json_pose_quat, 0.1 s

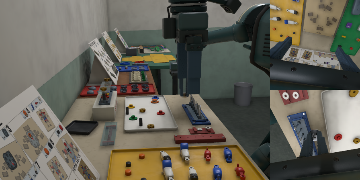R 344 -182 121, 1 0 -100, 100 2 1, 12. L 426 375 305, 0 0 -100, 0 100 0, 110. Base. Camera 514 904 429, 2 -97 -26, -100 -1 -4
{"right": {"position": [0.344, -0.182, 0.121], "rotation": [0.002, 0.698, 0.716, 0.002], "gripper": 0.012}, "left": {"position": [0.426, 0.375, 0.305], "rotation": [0.000, 0.000, 1.000, 0.000], "gripper": 0.110}, "base": [0.000, 0.000, 0.000]}

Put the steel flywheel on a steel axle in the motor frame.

{"right": {"position": [0.310, -0.188, 0.120], "rotation": [-0.001, 0.698, 0.716, -0.001], "gripper": 0.000}, "left": {"position": [0.426, 0.376, 0.305]}}
